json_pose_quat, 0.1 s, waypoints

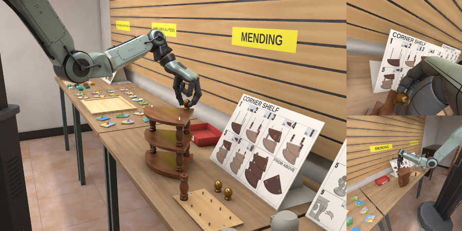R 512 -444 251, 0 0 -100, -16 -99 0, 19, tips 20 36 148, 31 75 150, 7 74 149, -14 52 67. Base. Camera -750 -599 576, 95 16 -29, 16 -99 0
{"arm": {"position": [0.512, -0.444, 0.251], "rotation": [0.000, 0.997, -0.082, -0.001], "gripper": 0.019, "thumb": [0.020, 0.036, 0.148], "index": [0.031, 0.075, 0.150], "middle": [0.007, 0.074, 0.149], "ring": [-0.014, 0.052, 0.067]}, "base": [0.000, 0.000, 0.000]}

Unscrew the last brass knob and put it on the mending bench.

{"arm": {"position": [0.512, -0.445, 0.250], "rotation": [0.000, 1.000, -0.006, -0.001], "gripper": 0.004, "thumb": [0.020, 0.051, 0.144], "index": [0.029, 0.067, 0.148], "middle": [0.007, 0.068, 0.147]}}
